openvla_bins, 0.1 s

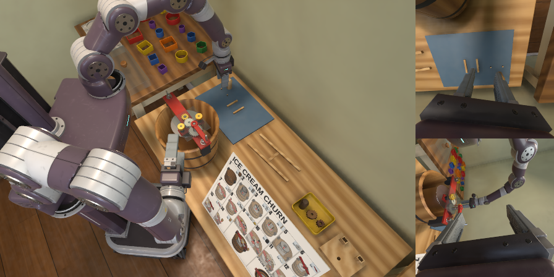R -87 27 793, 3 -86 51, -8 -51 -86, 94. L 64 -251 1214, 7 52 85, -32 -79 52, 43. Base. Camera 1078, -8 -51 -86

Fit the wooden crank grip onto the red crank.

128 128 128 128 128 128 255 134 121 147 128 122 118 116 128 128 128
